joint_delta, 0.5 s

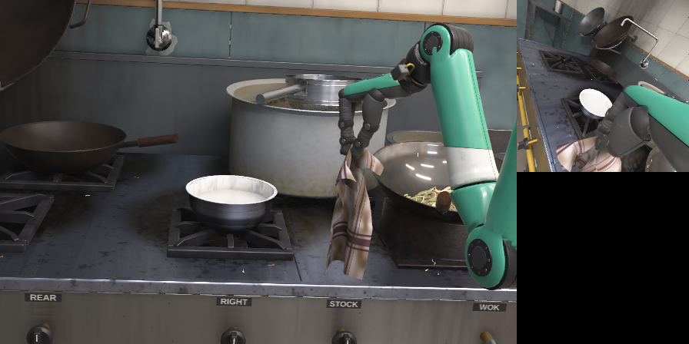R joints 28 4 145 19 -105 -8, 501 -118 1085, 16 5 -99, 98 -12 15, 0, tips 21 45 155, 30 62 155, 6 60 154. Camera -270 1067 1442, 62 -73 -29, -75 -66 6

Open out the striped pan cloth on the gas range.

R534511485589472450500t501508498i500498499m500499499
